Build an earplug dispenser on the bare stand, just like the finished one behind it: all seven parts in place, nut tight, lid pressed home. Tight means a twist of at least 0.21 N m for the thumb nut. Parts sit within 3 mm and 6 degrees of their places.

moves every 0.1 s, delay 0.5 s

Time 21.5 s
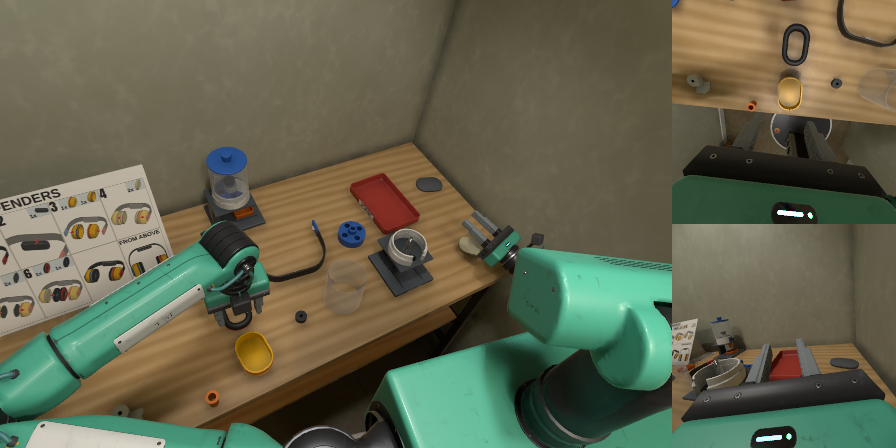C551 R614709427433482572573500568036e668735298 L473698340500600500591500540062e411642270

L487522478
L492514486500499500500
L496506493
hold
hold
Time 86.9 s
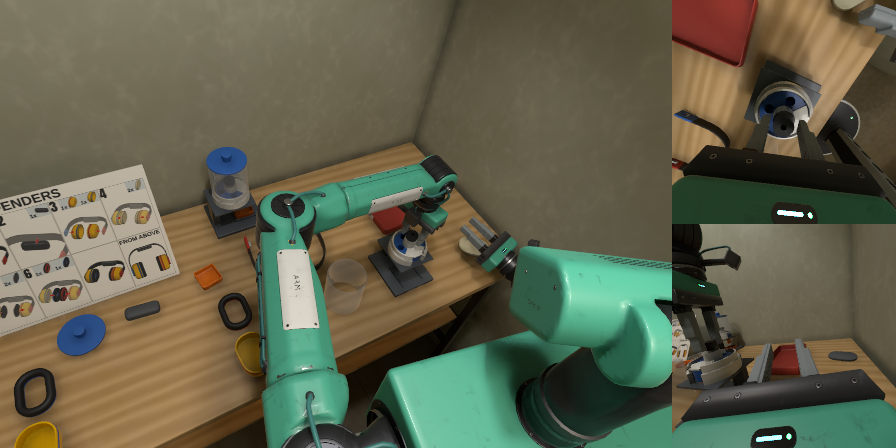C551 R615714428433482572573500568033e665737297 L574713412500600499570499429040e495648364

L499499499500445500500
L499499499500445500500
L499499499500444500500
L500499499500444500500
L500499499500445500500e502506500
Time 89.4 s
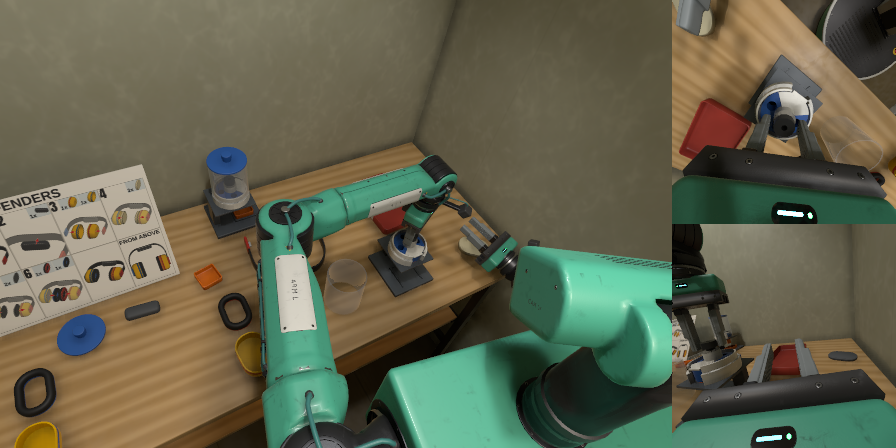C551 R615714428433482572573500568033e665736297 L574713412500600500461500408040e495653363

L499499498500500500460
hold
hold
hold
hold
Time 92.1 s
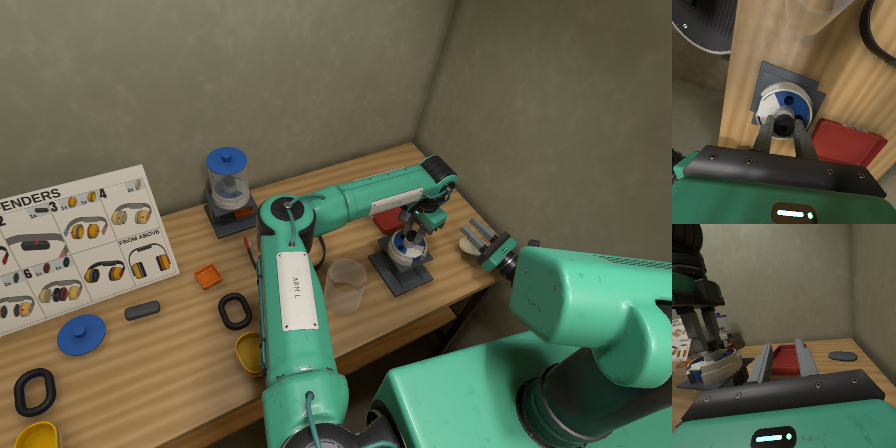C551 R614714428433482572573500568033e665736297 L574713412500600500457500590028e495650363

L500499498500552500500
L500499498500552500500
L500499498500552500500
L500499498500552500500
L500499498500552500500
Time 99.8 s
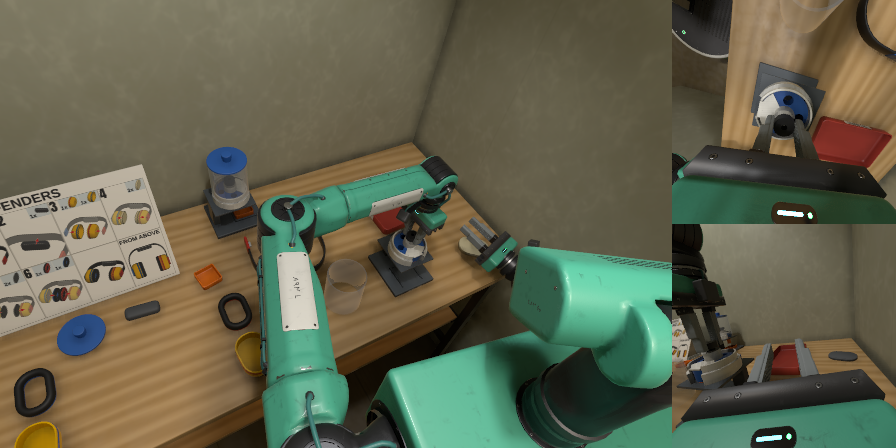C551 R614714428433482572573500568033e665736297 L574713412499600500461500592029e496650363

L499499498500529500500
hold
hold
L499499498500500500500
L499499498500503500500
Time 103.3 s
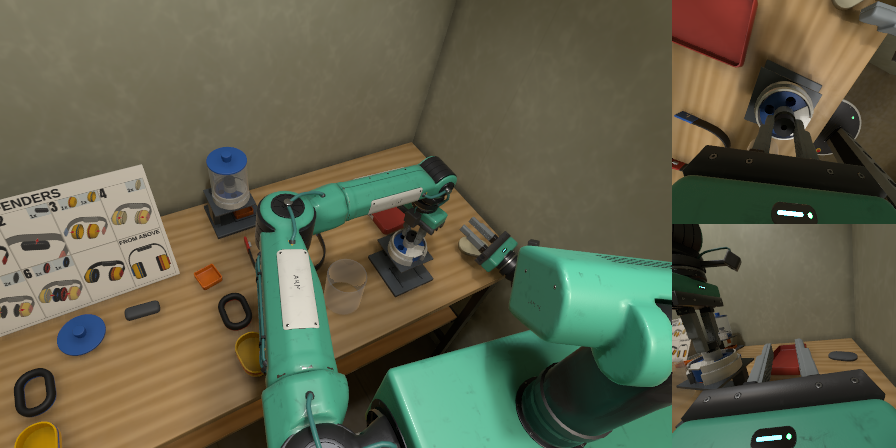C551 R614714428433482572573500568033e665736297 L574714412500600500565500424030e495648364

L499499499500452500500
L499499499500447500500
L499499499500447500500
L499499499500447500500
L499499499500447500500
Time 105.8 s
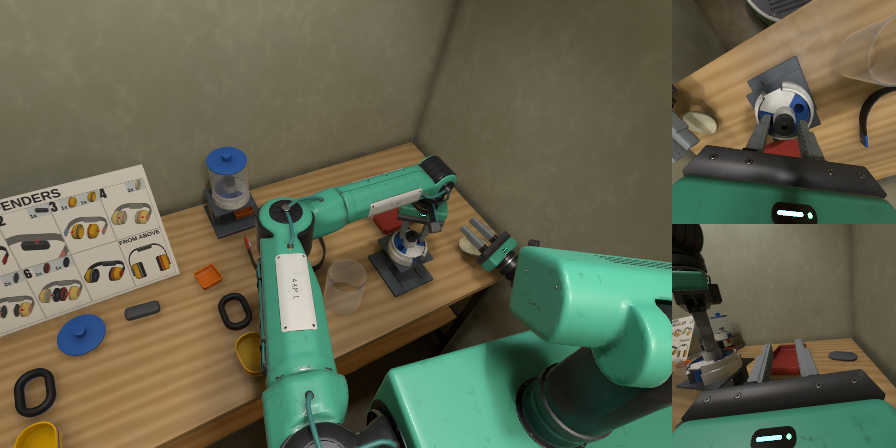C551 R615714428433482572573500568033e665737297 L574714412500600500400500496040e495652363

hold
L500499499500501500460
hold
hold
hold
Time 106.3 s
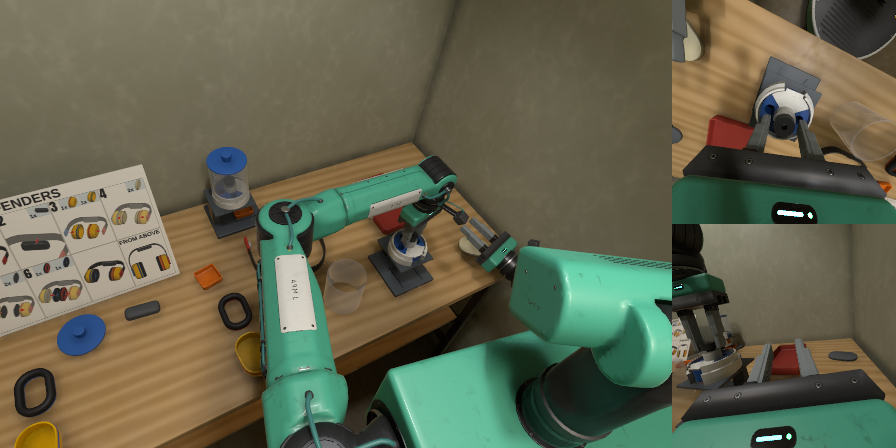C551 R615714428433482572573500568033e665737297 L574714412500600500425500434040e495653363

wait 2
L499499499500511500500
L499499499500523500500
L499499499500528500500
L500499499500527500500
L500499499500517500500
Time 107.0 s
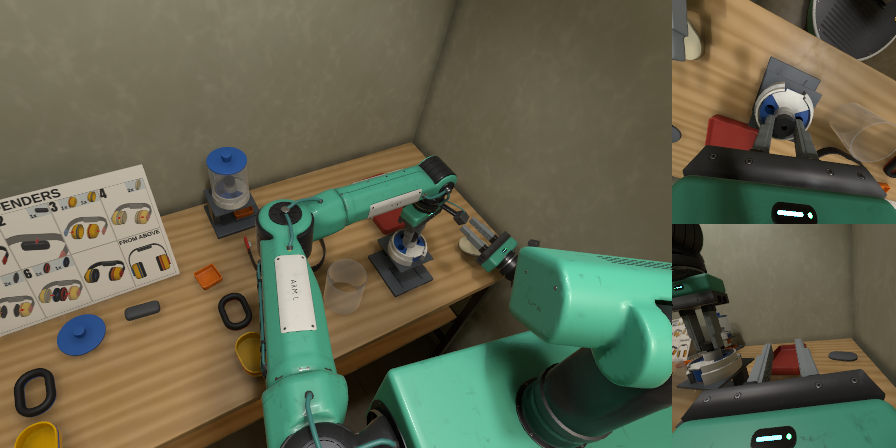C551 R615714428433482572573500568033e665737297 L574714412500600500424500435029e495653363

hold
hold
L499499499500511500500
L499499499500523500500
L499499499500528500500
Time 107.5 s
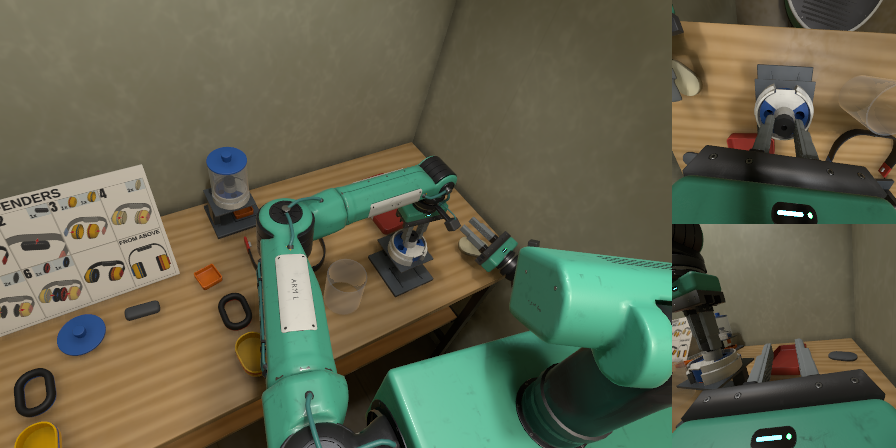C551 R614714428433482572573500568033e665737297 L574714412500600500404500470029e495652363

L500499499500526500500
L500499499500516500500
L500499499500506500500
hold
hold
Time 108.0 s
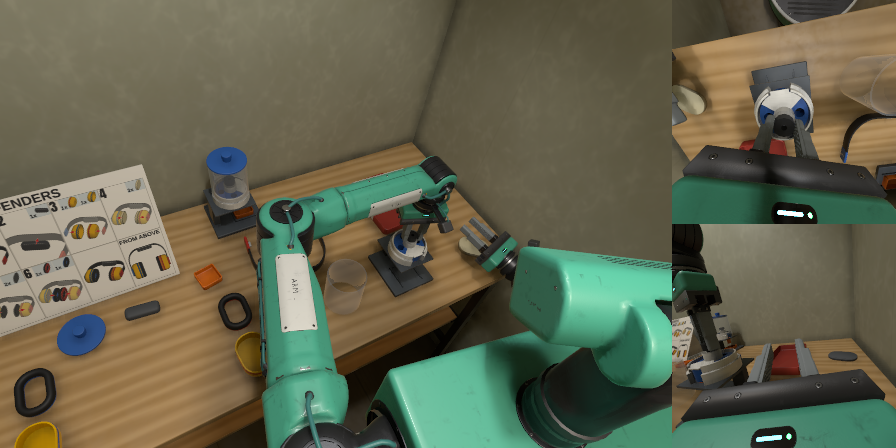C551 R615714428433482572573500568033e665737297 L574714412500600500400500498029e495652363

L499499499500511499500
L499499499500523499500
L500499499500528500500
L500499499500526500500
L500499499500516499500
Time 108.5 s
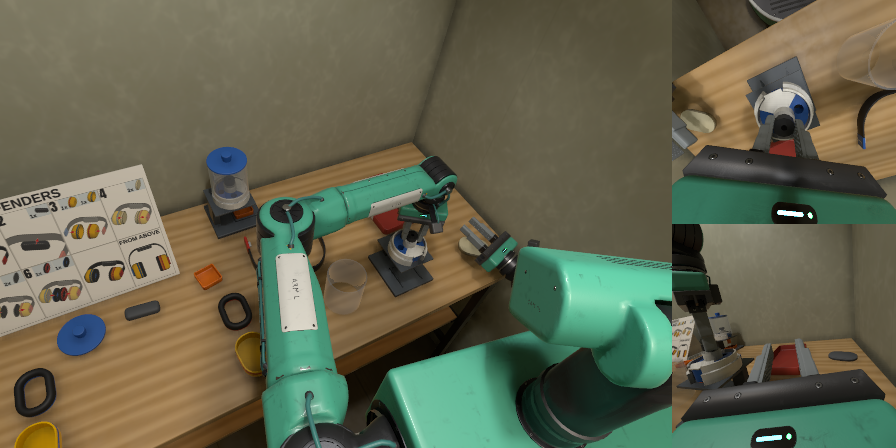C551 R614714428433482572573500568033e665737297 L574714412500600500401500512029e495652363

hold
L500499499500501500500
hold
L500499499500502499500
L500499499500511499500
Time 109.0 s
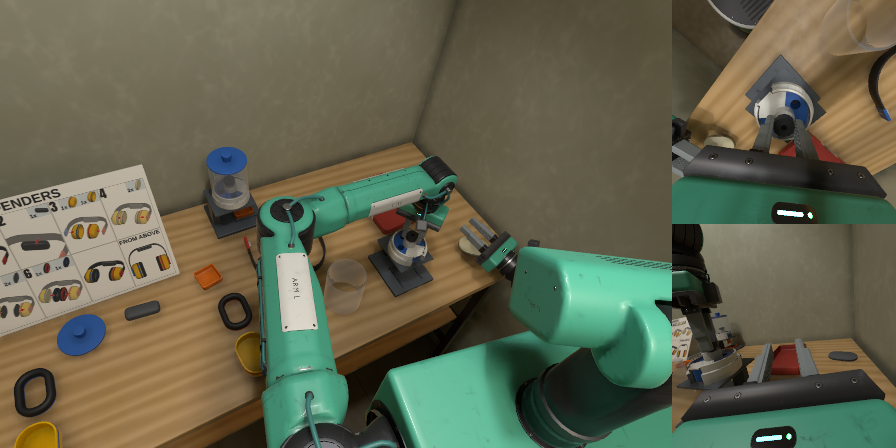C551 R614714428433482572573500568033e665737297 L574714412500600500414500551029e495651363

L500499499500522499500
L500499499500527499500
L500499499500526499500
L500499499500517499500
hold
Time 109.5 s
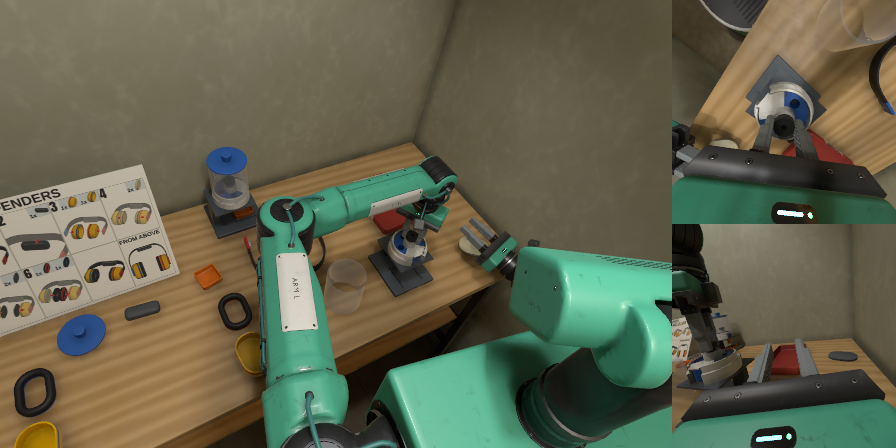C551 R615714428433482572573500568033e665737297 L574714412500600500418500557029e495651363

hold
hold
L500499499500511499500
L500499499500523499500
L500499499500528499500
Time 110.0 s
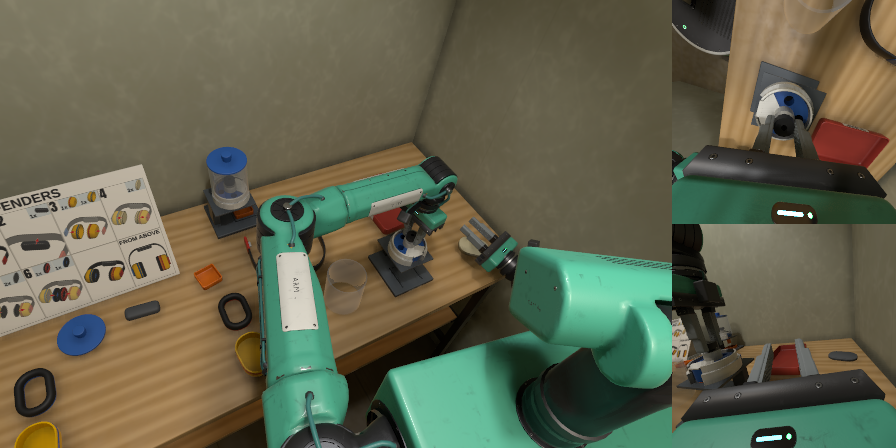C551 R615714428433482572573500568033e665737297 L574714412500600500443500582029e496651363

L500499499500527499500
L500499499500517499500
hold
hold
L500499498500512500500
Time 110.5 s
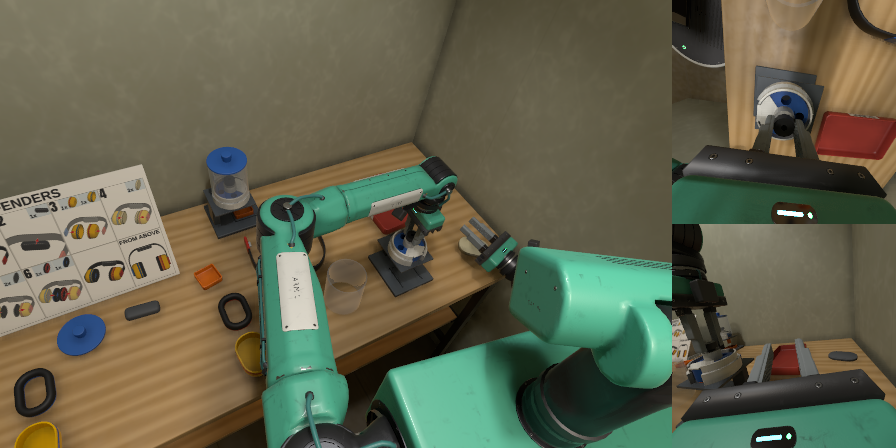C551 R615714428433482572573500568033e665737297 L574714412500600500466500594029e495650363

L500499498500523500500
L500499499499528500500
L500499498499527500500
L500499498500518500500
hold
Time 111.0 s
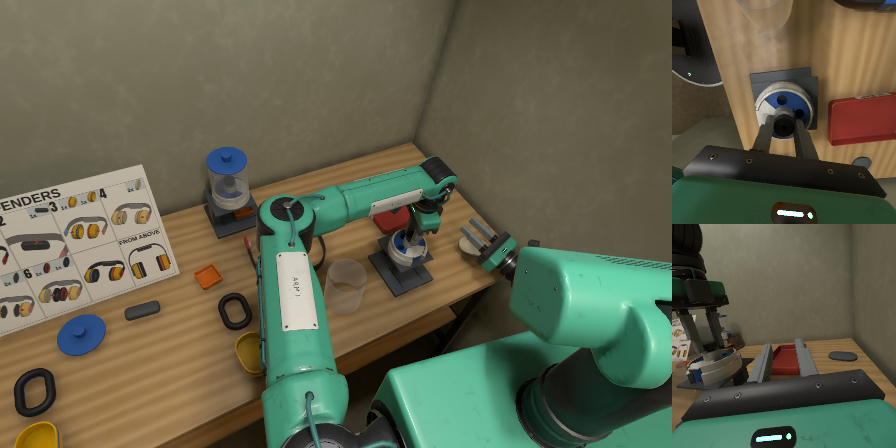C551 R615714428433482572573500568033e665737297 L574714412500600500487500599029e495650363

hold
L499502499
L499505499
L499506499500504499500
L499506499500507499500
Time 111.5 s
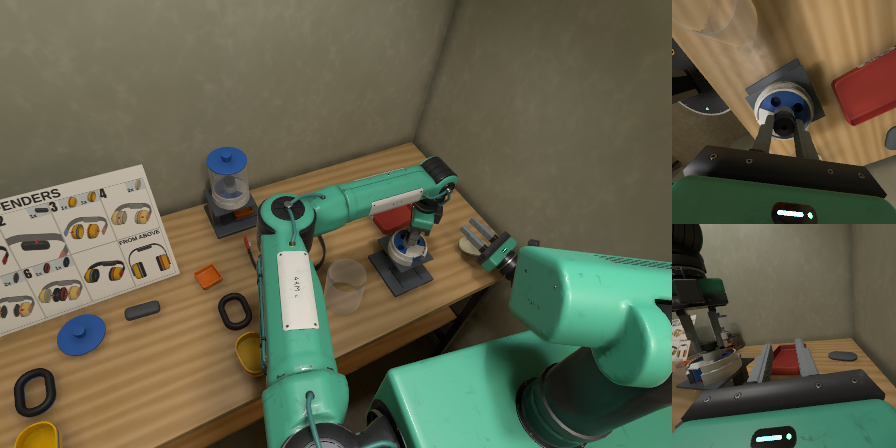C551 R615714428433482572573500568033e665737297 L575714412500600500522500598029e496650364

L499506499500509500500
L499505499500509500500
L499505499500508500500
L499505499500508500500
hold
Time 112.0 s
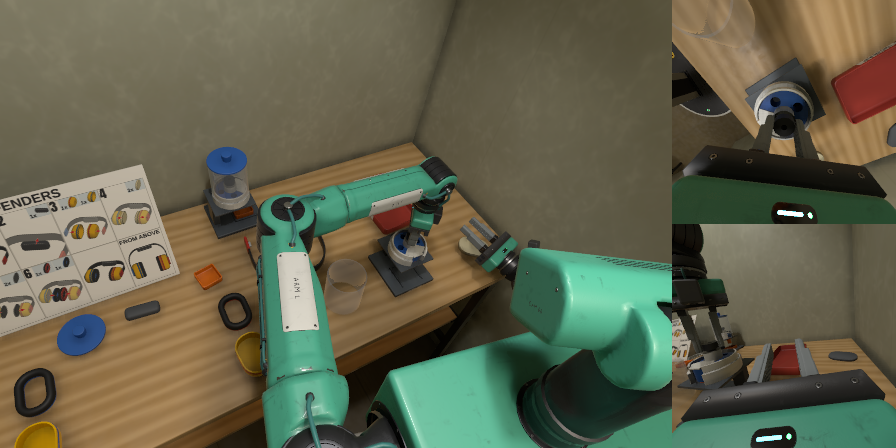C551 R615714427433482572573500568033e665736297 L575714412501600500526500597029e495650363

hold
hold
L499504499500506500500
L499504499500512500500
L498504499500515500500
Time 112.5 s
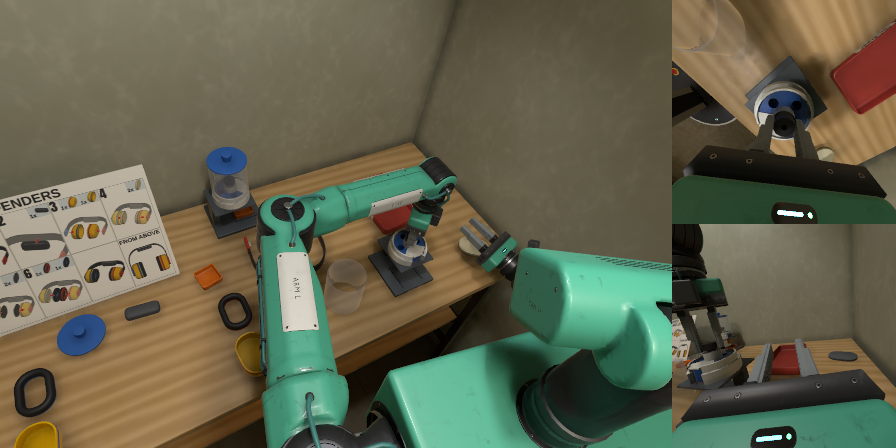C551 R615714427433482572573500568033e665737297 L575714412500600500539500592029e496650363

L498504499500514500500
L498503499500508500500
hold
L499503499
hold
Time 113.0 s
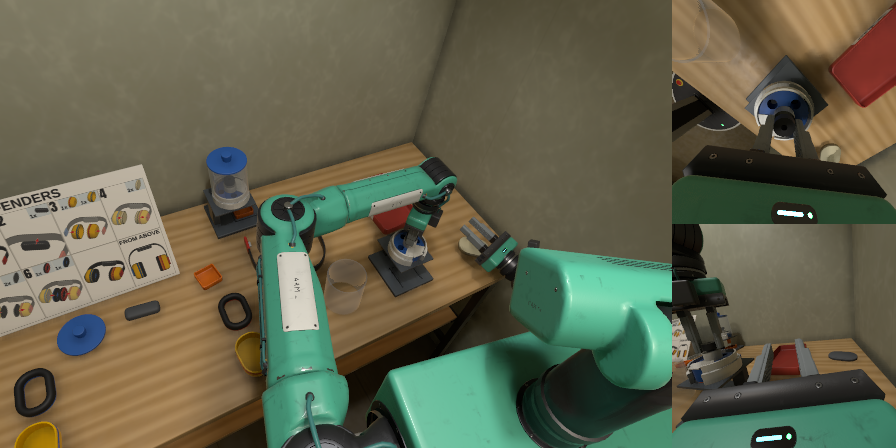C551 R615714427433482572573500568033e665737297 L575714412500600500551500586028e495650363

L499503499500502500500
L498503499500506500500
L498503499500510500500
L498503499500512500500
L499502499500512501500
L499502499500509501500
hold
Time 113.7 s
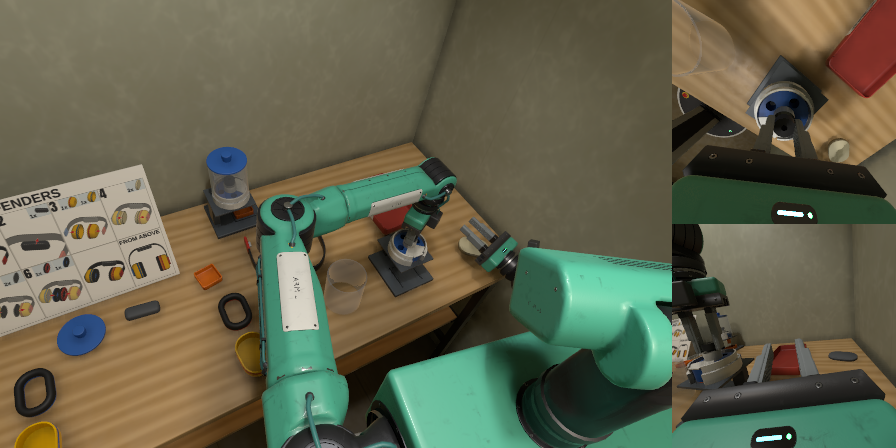C551 R615714427433482572573500568033e665737297 L575714412501600500558500581027e495650363

hold
L499501499500501500500
L499499499500500500517
hold
hold
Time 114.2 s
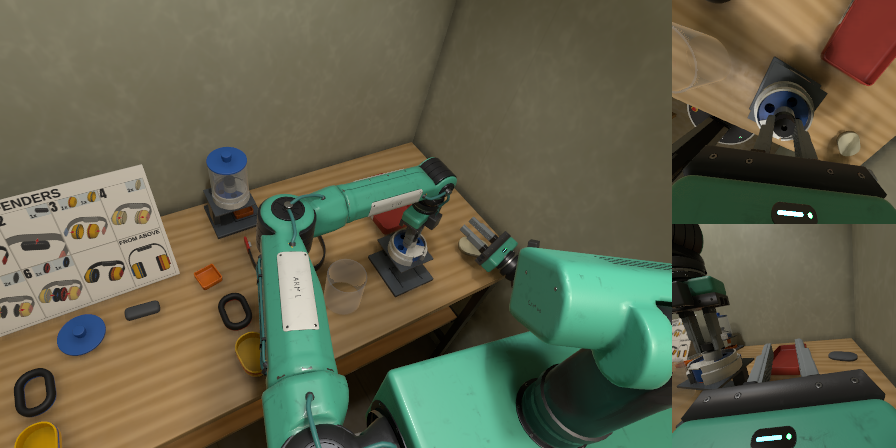C551 R614714427433482572573500568033e665737297 L575714412500600500569500572027e496650364

hold
hold
hold
L499495499
L498490499
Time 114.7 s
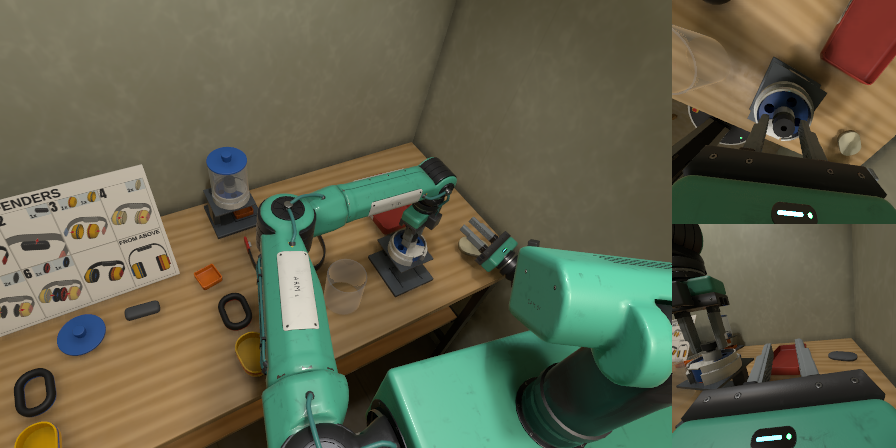C551 R615714428433482572573500568033e665737297 L575714412500600499570500572044e495650364

L498482499
L496477498500500500504
L488476496
L477479494501500501504
L464486493503500502500
L455494492504501503500
L450502491505501505500
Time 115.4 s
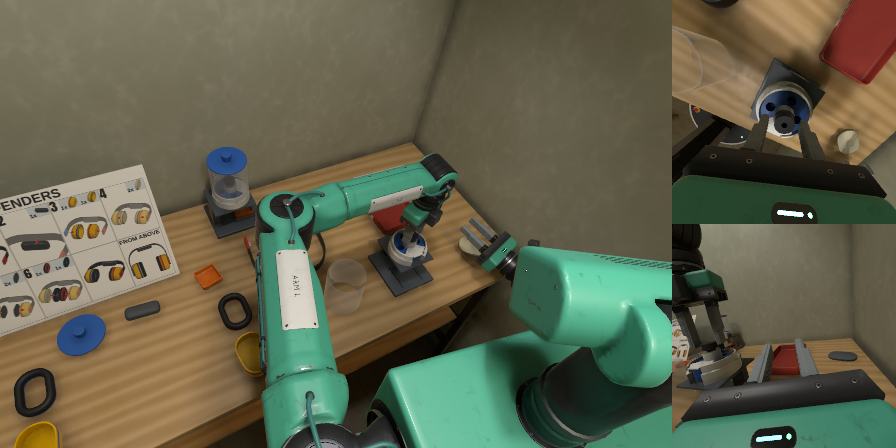C551 R615714428433482572573500568033e665737297 L574709412500600500570500572044e494646364

L449507491506502506505
L449508491506502506500
L449507491506501506500
L449508491506501507500
L449508491507502507504
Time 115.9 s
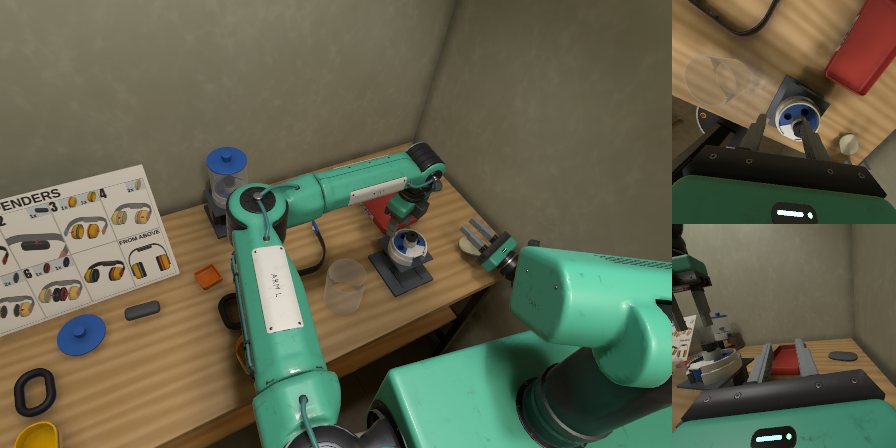C551 R614714428433482572573500568033e665737297 L557702409497600504570499571051e477641359

L449508491507502506500
L449508490506501506500
L449508490506501507500
L448508491506501507505
L448508491506502506500
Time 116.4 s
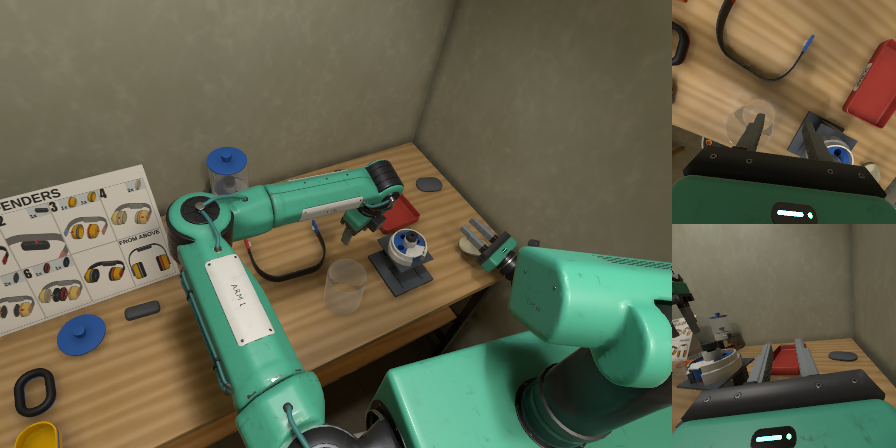C551 R615714428433482572573500568033e665737297 L530707406486598517572499569060e457639349

L449507490507502506500
L450507490507501506500
L450507490507501507504
L450507491506502507500
L450507491506502506500
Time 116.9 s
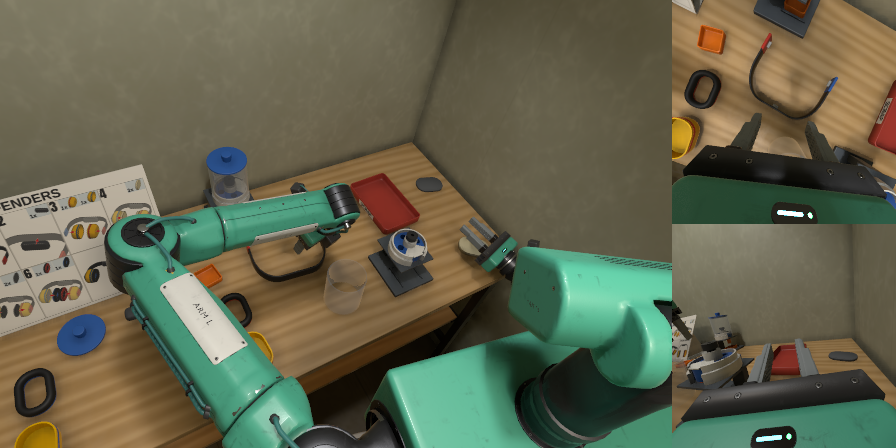C551 R614714428433482572573500568033e665737297 L503712402475593529574499567065e439639334

L450507491507501506500
L451509490507501506504e483504467
L457513492506501505500e487504473
L465518495504501504500
L475526497502501503500
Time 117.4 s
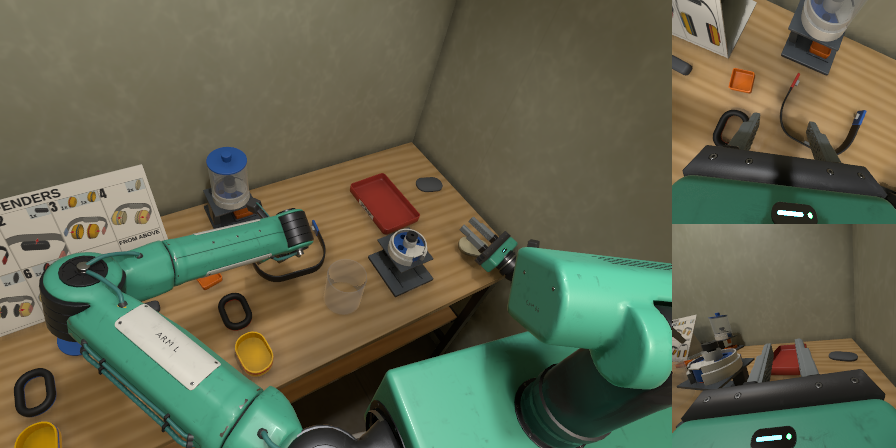C551 R614714427433482572573500568033e665737297 L475716398467585541577499564069e425641316

L483532499
L489535500
L492532501
L494526501
L496521501
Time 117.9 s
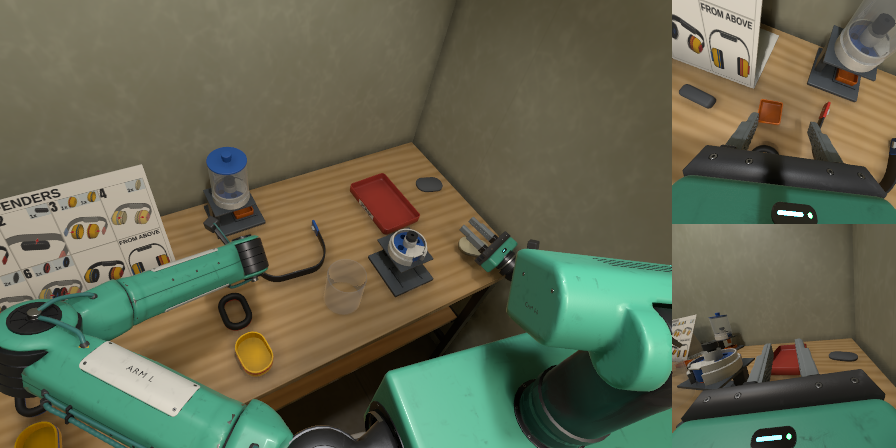C551 R614714427433482572573500568033e665737297 L453724394461577550578500562073e418645302

L497518502
L498515502
L499510501
L499506500
hold
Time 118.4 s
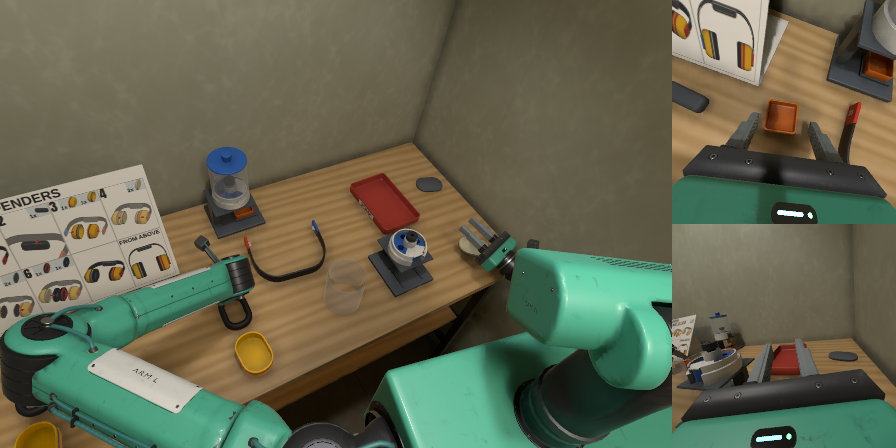C551 R614714428433482572573500568033e665737297 L447741395460577550578500562073e420652304

hold
L501499499
hold
hold
hold
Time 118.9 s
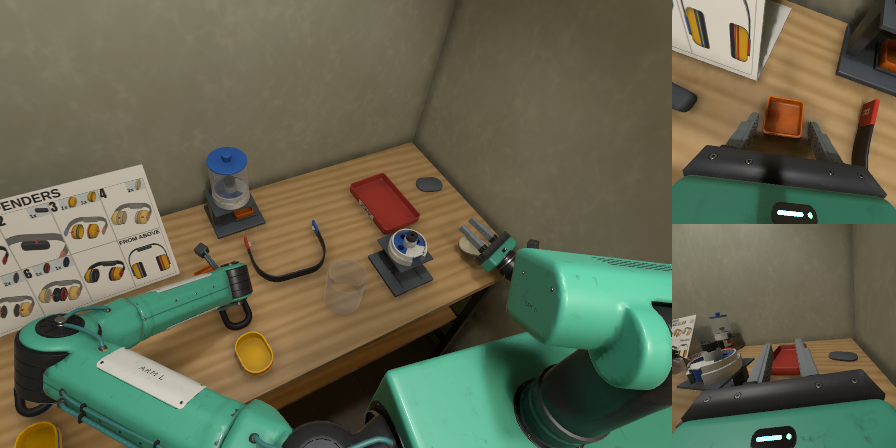C551 R614714427433482572573500568033e665737297 L446747396460577550578500562073e421655306

L501499500
L502499500
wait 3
L500497499
L500496499
L500496499
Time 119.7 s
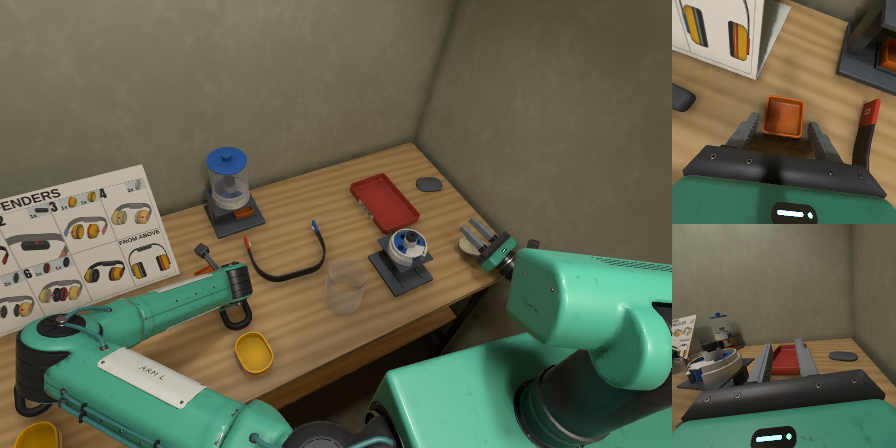C551 R614714427433482572573500568033e665737297 L446747396460577550578500562073e421655306

L501497498
hold
hold
hold
L500499500501500500494
hold
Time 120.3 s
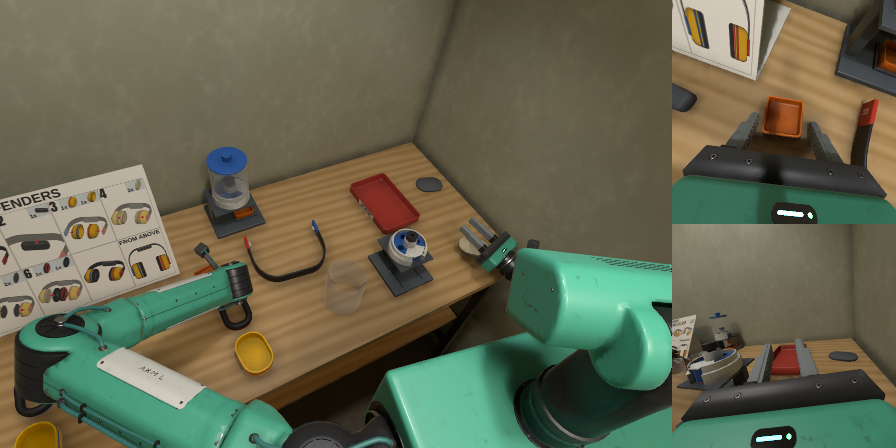C551 R614714427433482572573500568033e665737297 L446746396460577550578500562073e420655305

L500499499500500500494
hold
L501499499500500500494
hold
L501499499500500500494
hold
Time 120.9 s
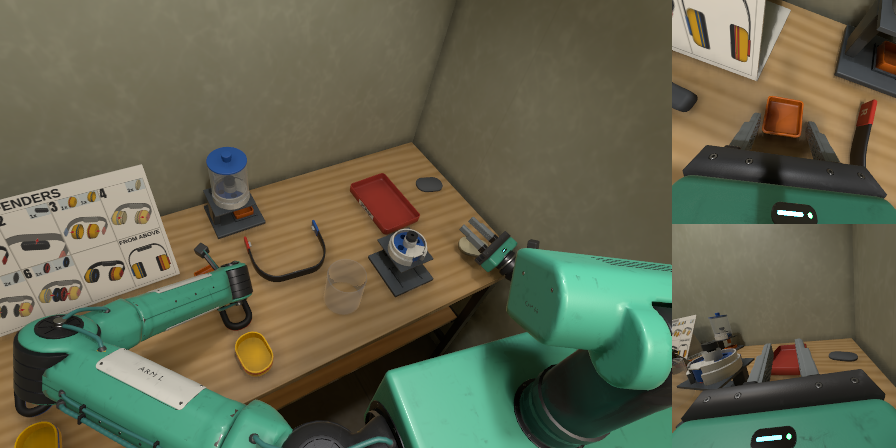C551 R614714427433482572573500568033e665737297 L446746396460577550578500562063e420655305

hold
hold
L500498500500500500494
hold
L500499499
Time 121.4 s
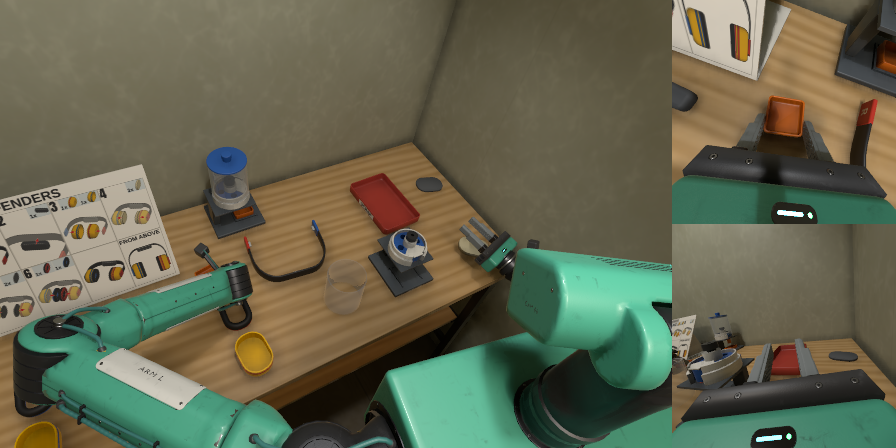C551 R614714427433482572573500568033e665737297 L446746396460577550578500562055e420655305

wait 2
L501495499e501496503
L501489499
L502481499
L503473499
L506464498
L508457496
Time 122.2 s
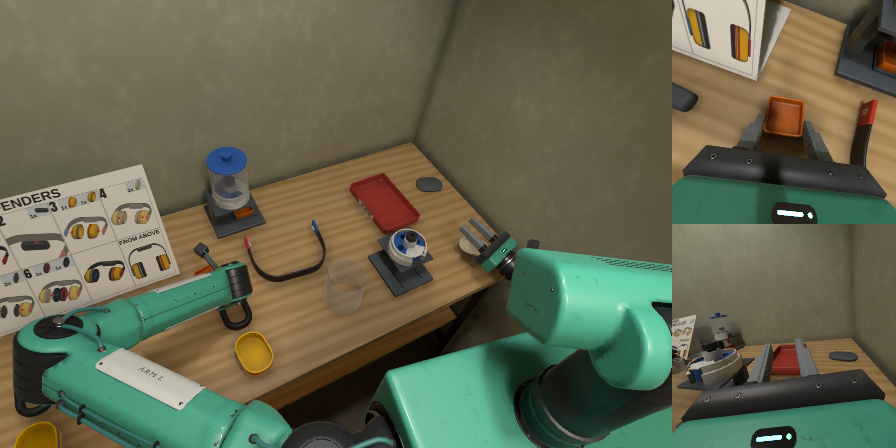C551 R614714427433482572573500568033e665737297 L446746396460577550578500562055e420654305

L510453495
L513453495e498479497
L520459495
L527468495
L537481495500502501500
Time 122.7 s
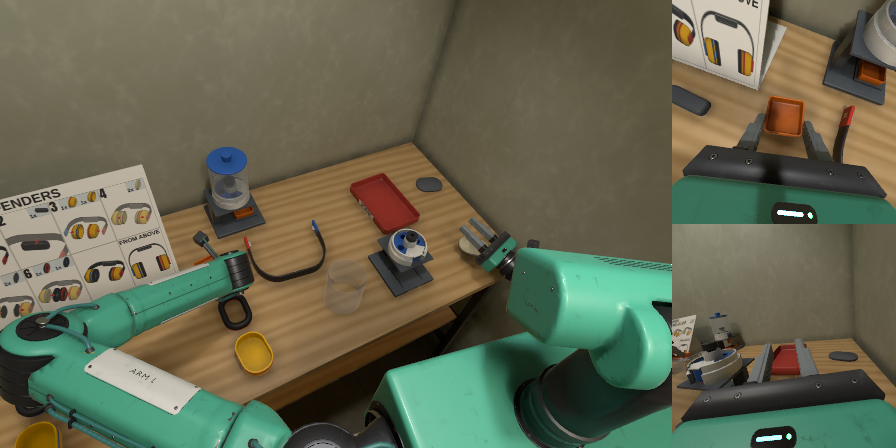C551 R614714427433482572573500568033e665737297 L449730395460577550578500562055e418647302

L545490494500503501500
Re500501501 L550496494500503500500e514499531
L551498493500503500500e516500533
L551498493500503500500e518502534
L551499493500503500500e523503537
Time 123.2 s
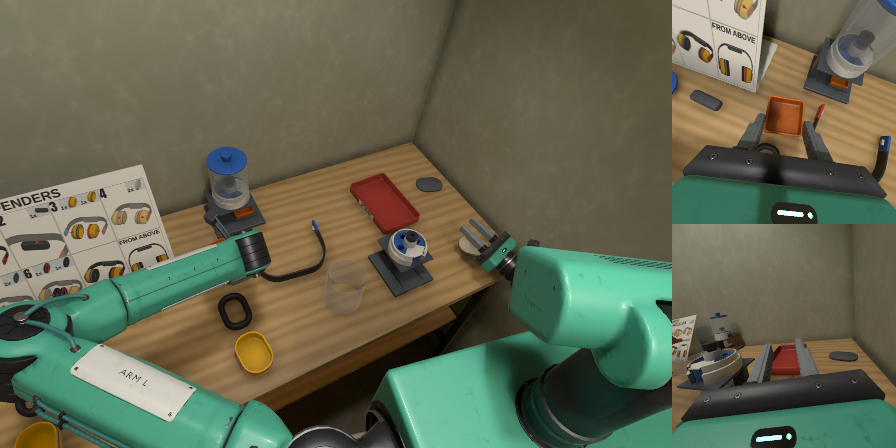C551 R614714427433482572573500568033e665736297 L461711392461577551579500561055e419639304

L551499493500503500500
L550498493500503500500
L550498493500503500500
L550499492500503500500
L551500492500503500500
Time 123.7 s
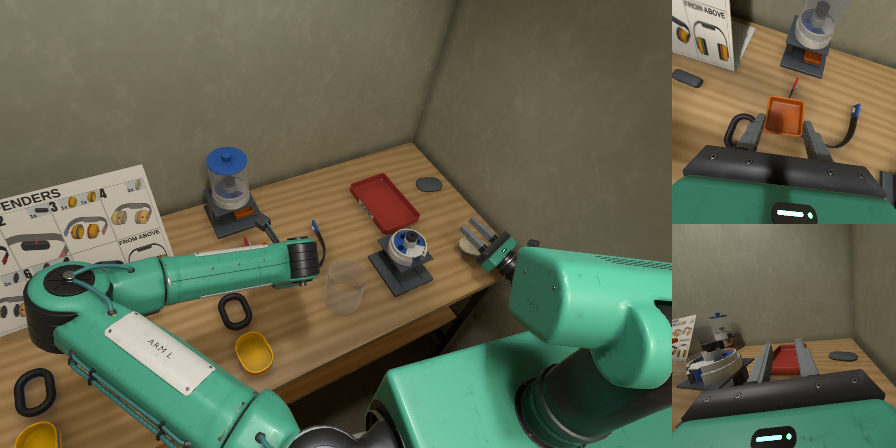C551 R614714427433482572573500568033e665737297 L488710389463577553582500557055e428640321

L551500492500503499500
L551499492500503499500
L550498492500503500500
Re499500502 L550498493500503500500e548496530
L550498494501503500500e551488528
